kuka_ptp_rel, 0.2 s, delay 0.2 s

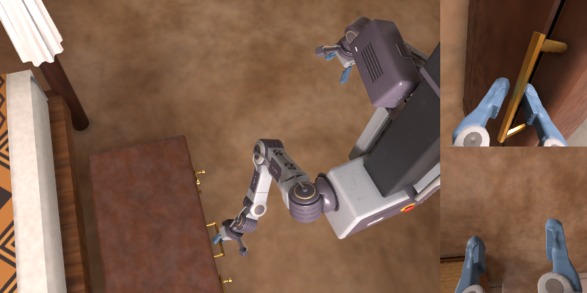R joints 169 -3 35 81 14 -82 109, 357 -36 944, 8 8 -99, 100 3 8, 72. L joints 66 -5 -24 108 17 39 16, 150 437 378, 9 54 -84, 14 83 54, 12. Torso joints 179. Base. Camera -267 635 2131, 40 -18 -90, -40 -92 1

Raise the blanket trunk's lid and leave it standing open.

R: PTP_REL {A1 -0.08, A2 -0.06, A3 0.03, A4 -0.12, A5 0.00, A6 0.00, A7 0.03}
L: PTP_REL {A1 2.43, A2 -0.06, A3 -1.51, A4 3.22, A5 -2.82, A6 1.52, A7 -1.83}
L: GRIP(6.1)
